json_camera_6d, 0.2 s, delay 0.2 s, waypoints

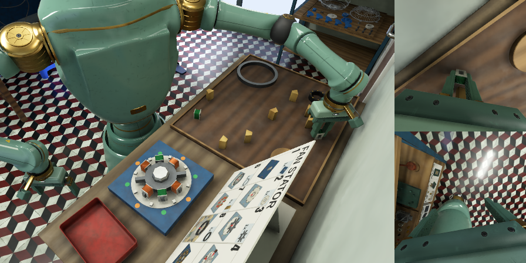R -478 205 911, -1 66 76, -100 -2 0, 110. L 391 4 852, -1 66 75, -100 6 -7, 23. Base. Camera 1491, 1 -66 -75
{"right": {"position": [-0.478, 0.205, 0.911], "rotation": [-0.015, 0.755, -0.655, -1.000, -0.020, 0.000], "gripper": 0.110}, "left": {"position": [0.391, 0.004, 0.852], "rotation": [0.096, 0.749, -0.655, -0.995, 0.063, -0.075], "gripper": 0.023}, "base": [0.000, 0.000, 0.000]}

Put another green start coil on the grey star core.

{"right": {"position": [-0.478, 0.206, 0.911], "rotation": [-0.015, 0.755, -0.655, -1.000, -0.020, 0.000], "gripper": 0.110}, "left": {"position": [0.391, -0.016, 0.829], "rotation": [0.097, 0.753, -0.651, -0.995, 0.061, -0.078], "gripper": 0.013}, "base": [0.000, 0.000, 0.000]}
